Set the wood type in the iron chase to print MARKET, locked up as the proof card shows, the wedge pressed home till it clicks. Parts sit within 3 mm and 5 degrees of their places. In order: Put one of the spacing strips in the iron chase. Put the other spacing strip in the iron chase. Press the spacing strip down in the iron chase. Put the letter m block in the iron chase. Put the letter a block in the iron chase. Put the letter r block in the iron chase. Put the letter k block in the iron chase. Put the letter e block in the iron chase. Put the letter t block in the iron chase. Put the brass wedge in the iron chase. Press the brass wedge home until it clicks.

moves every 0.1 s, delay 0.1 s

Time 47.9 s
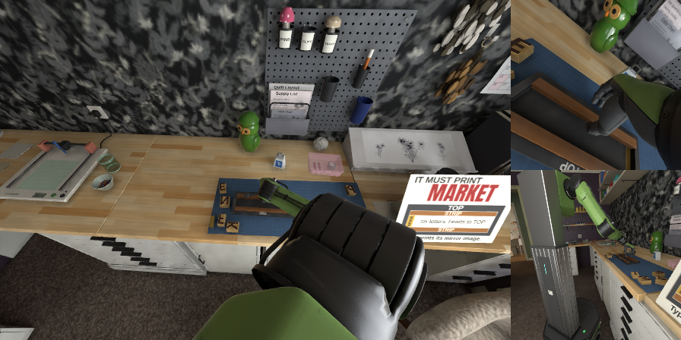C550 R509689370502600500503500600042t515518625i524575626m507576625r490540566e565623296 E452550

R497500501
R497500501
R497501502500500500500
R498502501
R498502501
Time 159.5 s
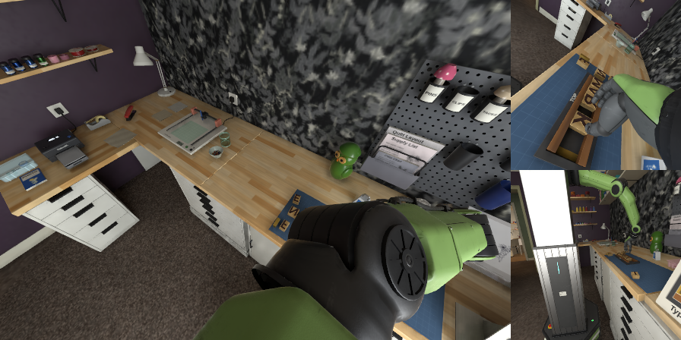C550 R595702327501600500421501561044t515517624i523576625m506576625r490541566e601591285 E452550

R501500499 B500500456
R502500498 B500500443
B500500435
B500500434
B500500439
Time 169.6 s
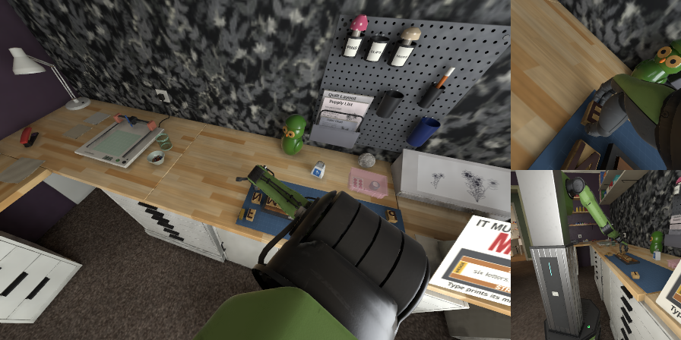C550 R501695391501600499509501600045t515517624i524577625m506577625r490541559e544625308 E452550

R500498500i499492499r500501497
R500491500e501492500
R500482500e501483500
R500477500r500501499e501478500
R500477499e501478500
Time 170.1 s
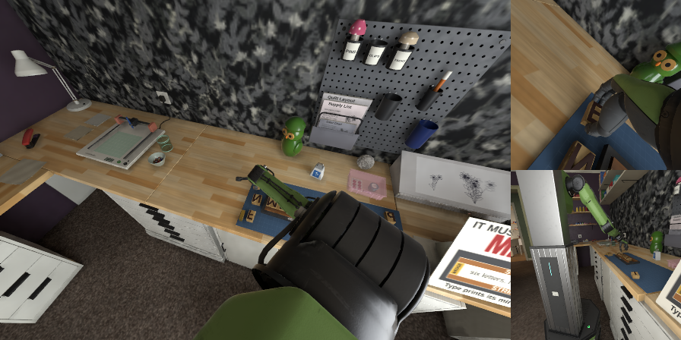C550 R501694391502600499509500600045t515517624i524577625m506577625r490542556e544625308 E452550

R500481499e500480500
R500489500e499487500
hold
hold
hold
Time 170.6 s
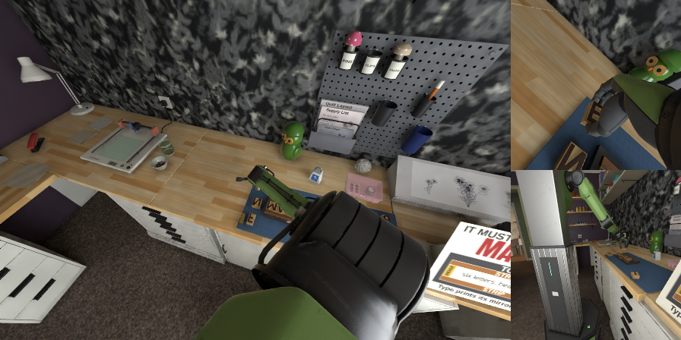C550 R501694391501600499509501600045t515517624i524577625m506577625r490542556e544625308 E452550

hold
hold
B500500494
B500500479
R501500500 B500500460
R502500500 B500500447
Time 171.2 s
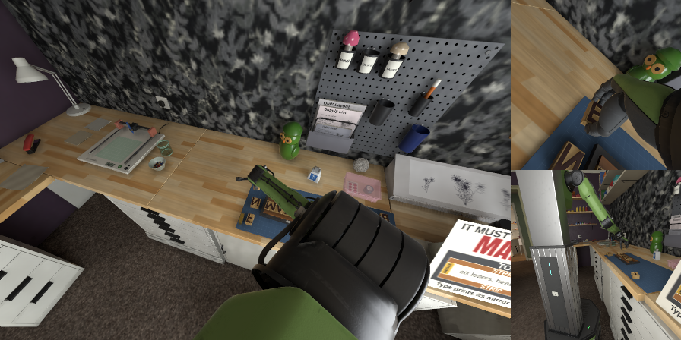C550 R501694391502600499509501600045t515517624i524577625m506577625r490542556e546625307 E452550

B500500442
R501500499 B500500447
B500500461
R498499500 B500500481
hold
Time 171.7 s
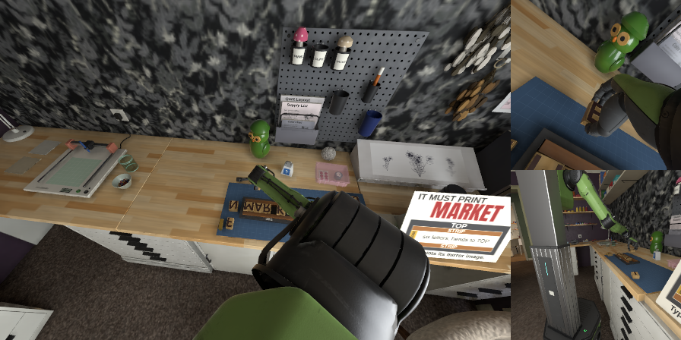C550 R501694391501600499509501600045t515517624i524577625m506577625r490542556e544625307 E452550

R498499500
hold
R500500500
hold
hold
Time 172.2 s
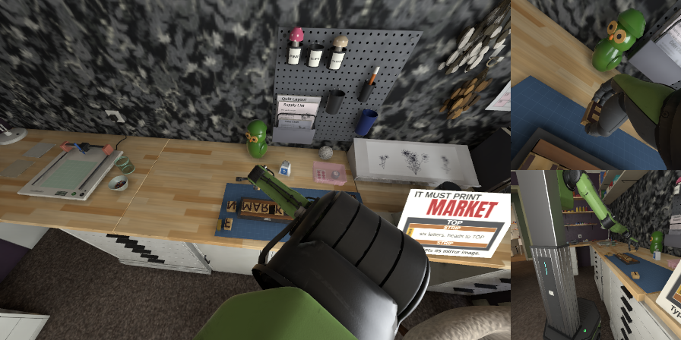C550 R501694391501600499509501600045t515517624i524577625m506577625r490542556e544625308 E452550

R508500494501501500500
R517501486
R528501477502501500500
R533498471502502501500
R535497469502502501500
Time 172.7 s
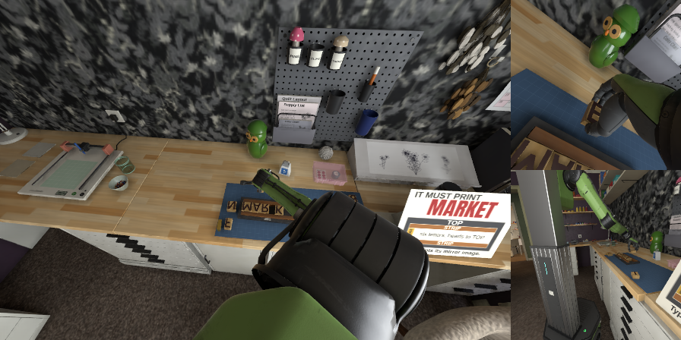C550 R510694384501600501510499599045t515517624i524577625m506577625r490542556e558623301 E452550

R534497469
R533497468
R534496467
R534495467499499500500
R533494469498499499500
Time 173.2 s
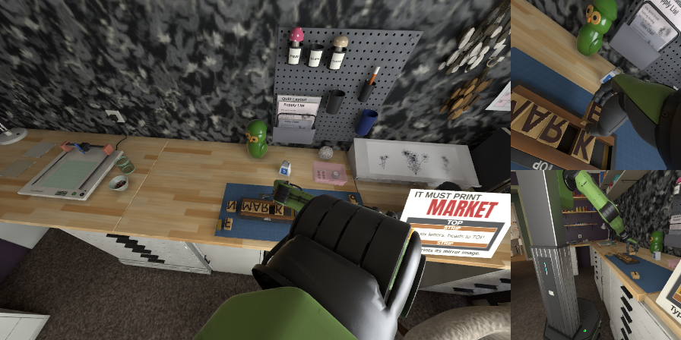C550 R528692368501600502511497599045t515517624i524577625m506577625r490542556e582611295 E452550

R526496474498499499500
R517498480498499500500
R508500488498500500500t500515498m500493499r500501500
hold
hold
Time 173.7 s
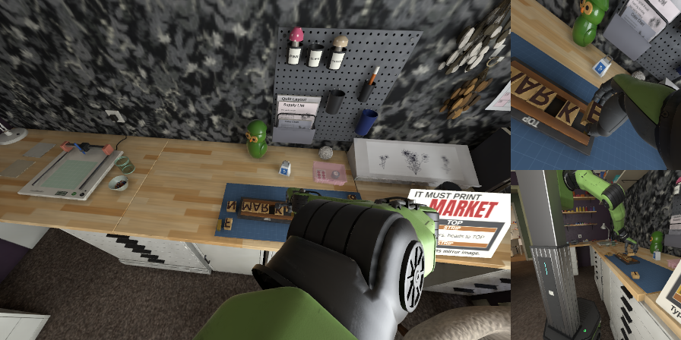C550 R538690358501600499510501599045t515517624i524577625m506577625r490543556e590602295 E452550

hold
hold
hold
R500502500
R500509500e500509500
R500516500e501516501
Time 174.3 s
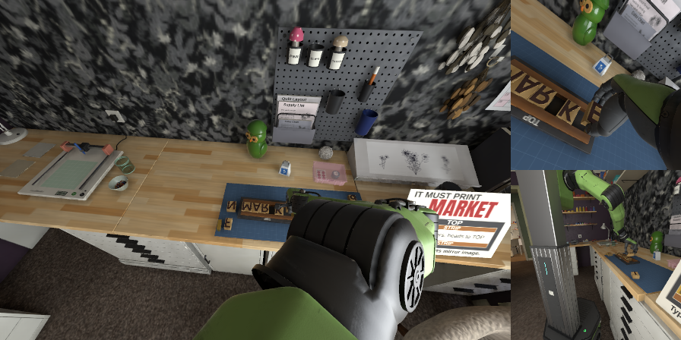C550 R538691358501600499510501599045t514517624i524577625m506577625r490543556e590601294 E452550

R500520500e501520501
R500516500e501516501
R500509500e501510501
hold
hold
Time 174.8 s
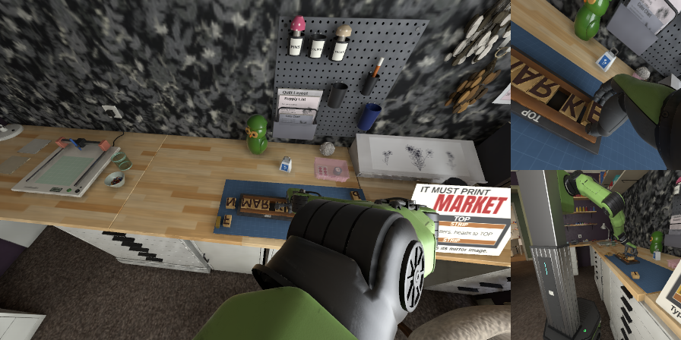C550 R538690357501600499510501599045t514517624i524577625m506577625r490543556e590602295 E452550

hold
hold
R499500501
R498500503500501500500
hold
R499500501
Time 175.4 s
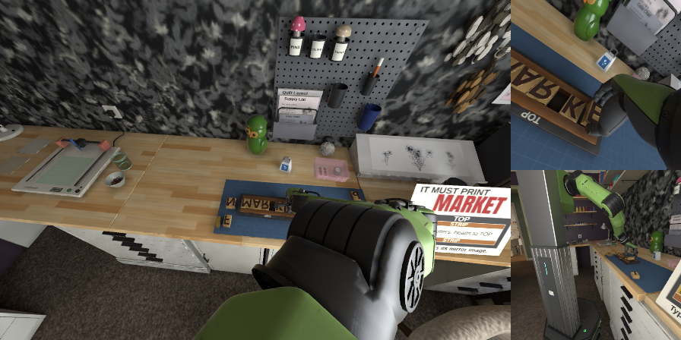C550 R538691358501600500511500599045t514517624i524577625m506577625r490543556e589603295 E452550

R500500500500500500500
Rt502515498
hold
hold
R499501500
R499503500e500504500
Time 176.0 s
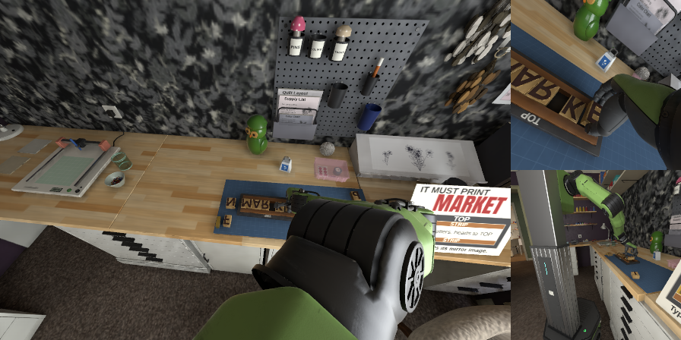C550 R538691358501600499511500599045t515517624i524577625m506577625r490543556e589603294 E452550

R500504500e501504501
R500504500e501504501
R500503500e500504500
R500503499e500504500
R500503499e500503500
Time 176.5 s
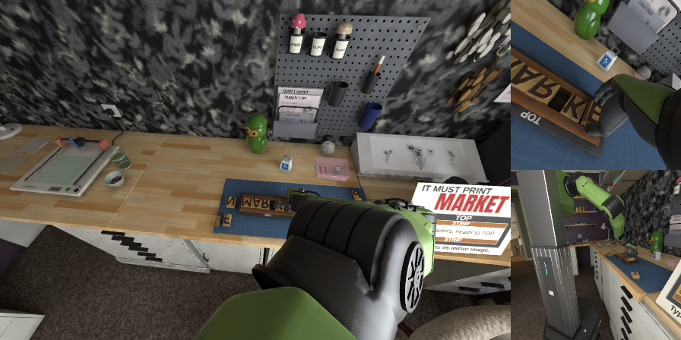C550 R538691358501600500511500599045t515517624i524577625m506577625r490543556e589603295 E452550

R500502500
hold
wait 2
R499500500
R497500500
R495500500
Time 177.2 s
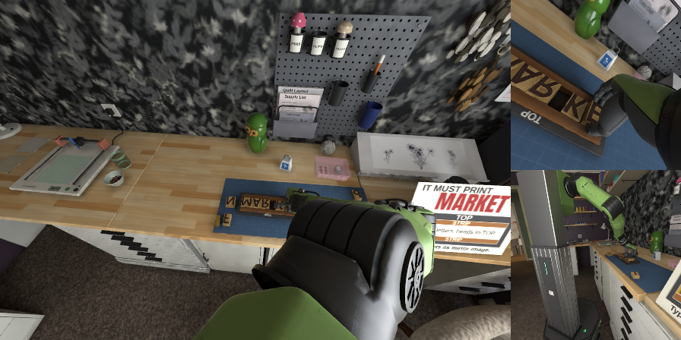C550 R537691358501600500511500599045t515517624i524577625m506577625r490543556e589603294 E452550

R494500500
R494500500
R494499501
R494499501
R495500500
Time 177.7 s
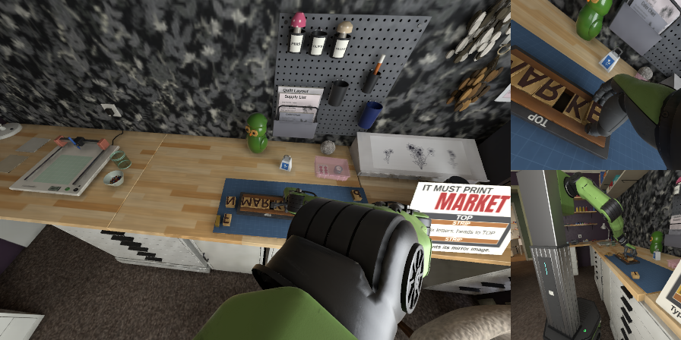C550 R534691359501600500511500599045t515517624i524577625m506577625r490543556e587606294 E452550

R495501500
R495500501
R496500501
R496500500
R495500500
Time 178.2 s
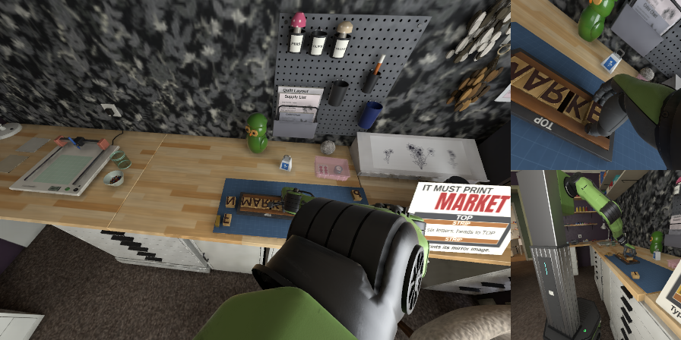C550 R532691359501600499511501599045t515517624i524577625m506577625r490543556e585608293 E452550

R494500500
R495500501
hold
R499499500
R499499499
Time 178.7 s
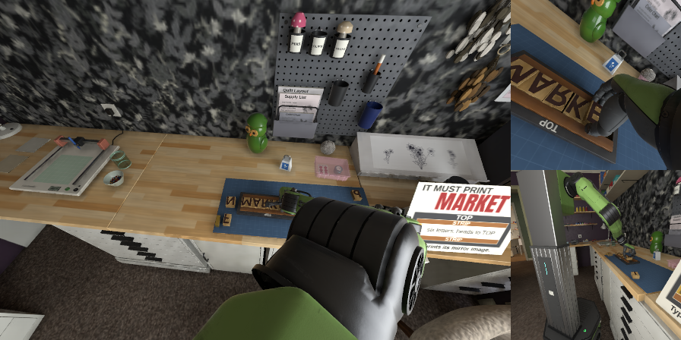C550 R530691359501600499511501599045t515517624i524577625m506577625r490543556e584609293 E452550

hold
R498500500
hold
R498500500
hold
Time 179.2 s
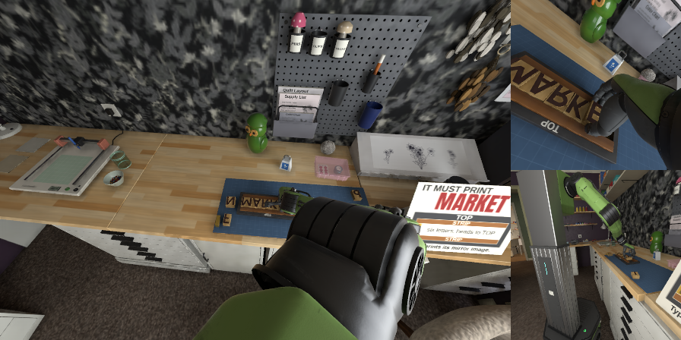C550 R529691359501600499511501599045t515517624i524577625m506577625r490543556e584610293 E452550

hold
R498499500
Ri500493499m499492498
hold
R499500500
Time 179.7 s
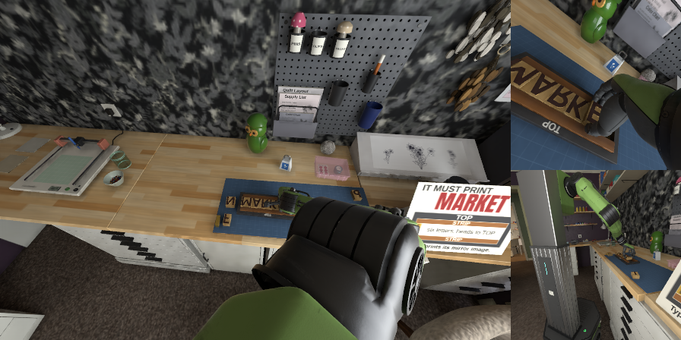C550 R529691359501600499511501599045t515517624i524577625m506577625r490543556e583610293 E452550

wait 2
Rt501512498i500494499m500494498
Rt500505500i500498500m500498500
Rt500499500i500501500m500501500
Rt500498500i500502500m500502500
Rt500497500i500503500m500503500
Rt500496500i500504500m500504500
Rt500494500i500506500m500506500r500498504
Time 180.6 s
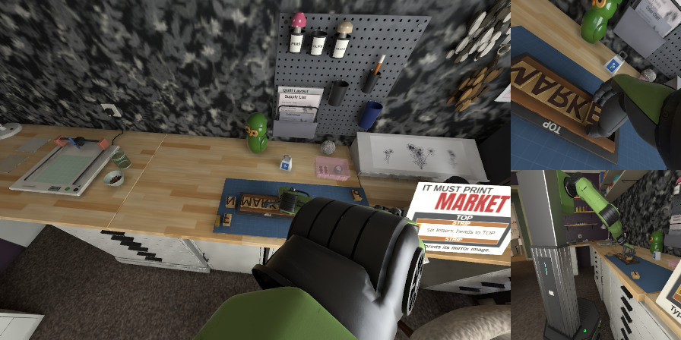C550 R528691359501600499511501599051t515513625i524580625m506580625r490543556e583610293 E452550

Rr500497506
Ri499503500r500497507
Rr500499506
hold
Rm501500500
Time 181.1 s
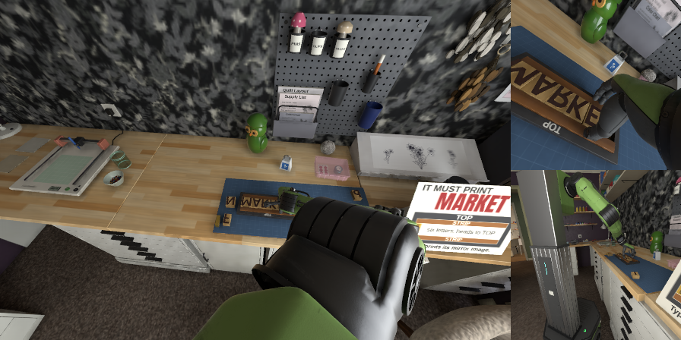C550 R528691359501600499511501599062t515508625i524585625m506585625r490540564e583610293 E452550

Rr500500501
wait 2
R500498499
R500492499e501492500
R500484500e501484500
R500476500e501477501
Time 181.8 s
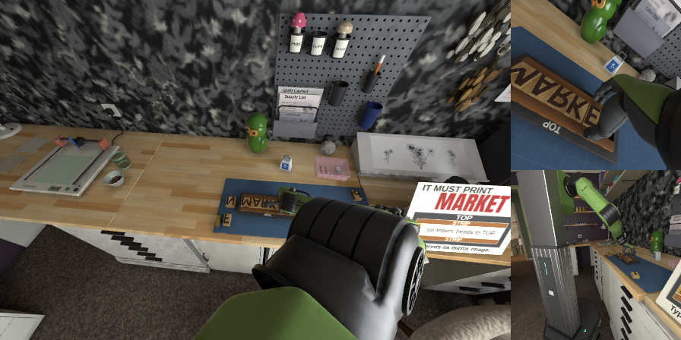C550 R528690359501600499511501599062t515508625i523585625m507585625r490540566e584609293 E452550

R500473500e502474502
R500475500e501476501
R500477500e500477500
R500481500e498480499
R500489500e497487498
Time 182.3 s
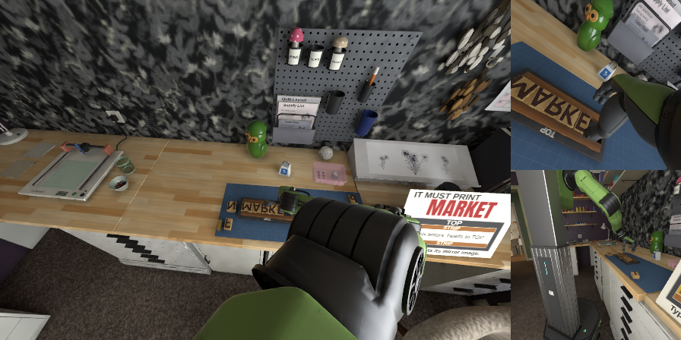C550 R528689359501600500511500599062t515508625i523585625m507585625r490540566e584608293 E452550

Re498495499
hold
hold
hold
hold
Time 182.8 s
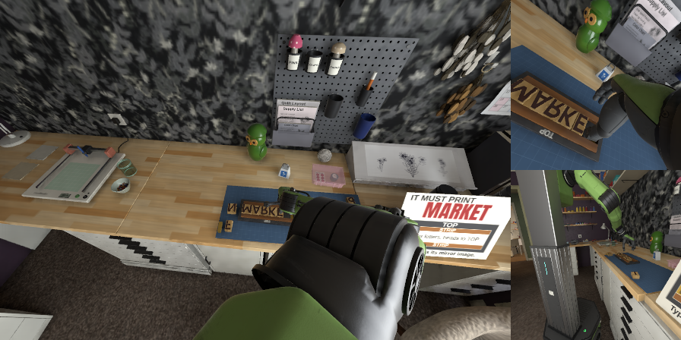C550 R529690359501600499511501599062t515508625i523585625m507585625r490540566e583610293 E452550

B500500496
B500500486
B500500472
R501499500 B500500457
B500500445
